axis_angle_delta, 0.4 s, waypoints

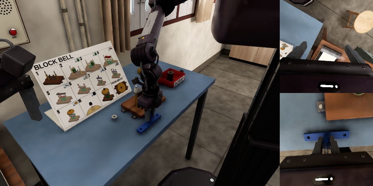R 313 0 868, 0 0 -100, -39 -92 0, 20. L 451 441 1157, 0 0 -100, 0 100 0, 110. Base. Camera 180 572 1382, 25 -79 -56, -96 -29 0

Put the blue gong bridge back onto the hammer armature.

right position: -0.1 0.0 1.4; gripper: 1.0
left position: 0.0 0.0 0.0; rotation: 0.96 -0.26 0.09 0.1
base: 0.0 0.0 0.0
